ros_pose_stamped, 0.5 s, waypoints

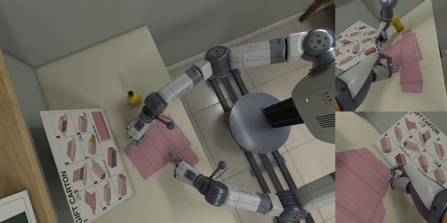R 800 -202 17, 23 11 -97, 88 41 26, 0, tips 33 78 95, 29 110 121, 5 40 64, -10 38 59, -22 37 54. L 671 -14 18, 15 -21 -97, -55 79 -26, 0, tips 32 -78 95, 28 -110 122, 5 -40 64, -10 -37 59, -22 -37 55. Camera 692 -109 989, -6 -15 -99, -92 40 0
right_pose: {position: {x: 0.7997, y: -0.2016, z: 0.0170}, orientation: {x: 0.534, y: 0.836, z: 0.109, w: 0.068}}
right_gripper: {position: 0.0000}
right_thumb: {thumb_x: 0.0326, thumb_y: 0.0782, thumb_z: 0.0946}
right_index: {index_x: 0.0290, index_y: 0.1097, index_z: 0.1210}
right_middle: {middle_x: 0.0054, middle_y: 0.0403, middle_z: 0.0637}
right_ring: {ring_x: -0.0099, ring_y: 0.0377, ring_z: 0.0588}
right_little: {little_x: -0.0219, little_y: 0.0371, little_z: 0.0543}
left_pose: {position: {x: 0.6715, y: -0.0142, z: 0.0175}, orientation: {x: -0.298, y: 0.945, z: -0.125, w: 0.042}}
left_gripper: {position: 0.0000}
left_thumb: {thumb_x: 0.0324, thumb_y: -0.0777, thumb_z: 0.0949}
left_index: {index_x: 0.0284, index_y: -0.1098, index_z: 0.1216}
left_middle: {middle_x: 0.0053, middle_y: -0.0404, middle_z: 0.0638}
left_ring: {ring_x: -0.0096, ring_y: -0.0375, ring_z: 0.0587}
left_little: {little_x: -0.0218, little_y: -0.0374, little_z: 0.0547}

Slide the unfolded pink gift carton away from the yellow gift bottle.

right_pose: {position: {x: 0.8019, y: -0.2011, z: -0.0072}, orientation: {x: 0.534, y: 0.836, z: 0.109, w: 0.068}}
right_thumb: {thumb_x: 0.0328, thumb_y: 0.0782, thumb_z: 0.0953}
right_index: {index_x: 0.0288, index_y: 0.1100, index_z: 0.1208}
right_middle: {middle_x: 0.0054, middle_y: 0.0404, middle_z: 0.0636}
right_ring: {ring_x: -0.0099, ring_y: 0.0378, ring_z: 0.0587}
right_little: {little_x: -0.0217, little_y: 0.0371, little_z: 0.0542}
left_pose: {position: {x: 0.6722, y: -0.0126, z: -0.0117}, orientation: {x: -0.298, y: 0.946, z: -0.122, w: 0.038}}
left_thumb: {thumb_x: 0.0329, thumb_y: -0.0782, thumb_z: 0.0952}
left_index: {index_x: 0.0284, index_y: -0.1097, index_z: 0.1217}
left_middle: {middle_x: 0.0052, middle_y: -0.0404, middle_z: 0.0637}
left_ring: {ring_x: -0.0095, ring_y: -0.0375, ring_z: 0.0588}
left_little: {little_x: -0.0214, little_y: -0.0373, little_z: 0.0552}
